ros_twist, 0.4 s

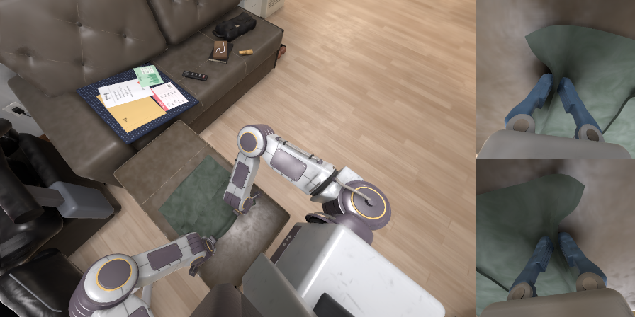R 225 -95 17, 1 0 -100, -100 0 -1, 6. L 224 114 16, 1 0 -100, 100 -1 1, 5. Base. Camera 198 -41 794, 24 -27 -93, -74 -68 0

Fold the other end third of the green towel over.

right_twist: {linear: {x: 0.004, y: 0.002, z: -0.003}, angular: {x: 0.00, y: 0.00, z: 0.00}}
right_gripper: {position: 0.006}
left_twist: {linear: {x: 0.001, y: -0.001, z: -0.002}, angular: {x: 0.00, y: 0.00, z: 0.00}}
left_gripper: {position: 0.007}
cmd_vel: {linear: {x: 0.000, y: 0.000}, angular: {z: 0.000}}
